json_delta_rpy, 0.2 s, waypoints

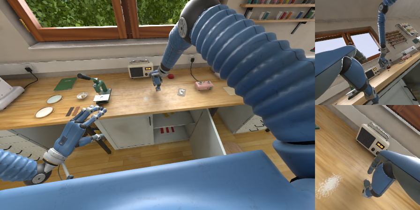R 895 -108 866, 0 0 -100, 98 20 0, 18, tips 29 44 176, 31 106 178, 11 70 120, -18 64 106. L 505 284 918, 71 -50 -50, -41 28 -87, 154, tips 27 17 196, 37 -167 198, 7 -168 200, -22 -169 194. Head -8 46. Camera 101 -7 1467, 68 -10 -73, -14 -99 0

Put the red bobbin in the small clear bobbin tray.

{"right": {"position": {"x": 1.6, "y": -9.1, "z": -0.5}, "rotation": {"roll": -0.2, "pitch": -0.2, "yaw": -1.4}, "thumb": {"thumb_x": -0.1, "thumb_y": 0.3, "thumb_z": 0.0}, "index": {"index_x": 0.0, "index_y": -0.3, "index_z": 0.0}, "middle": {"middle_x": 0.0, "middle_y": 0.1, "middle_z": 0.0}, "ring": {"ring_x": 0.0, "ring_y": 0.0, "ring_z": -0.1}}, "left": {"position": {"x": -0.1, "y": 0.2, "z": 0.0}}}
